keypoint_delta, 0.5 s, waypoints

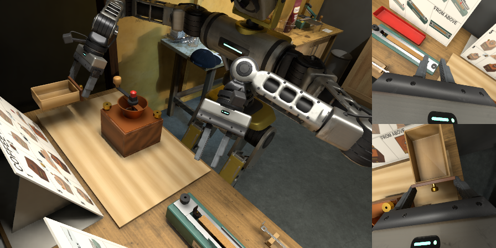R -269 515 792, -34 89 -30, -66 0 75, 93. L 117 428 438, -29 74 -61, -91 -1 42, 28. Base. Camera 643, 10 61 79, 99 -16 0

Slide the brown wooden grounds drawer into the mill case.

R500500500494500508507499493 L500500500 B422500499
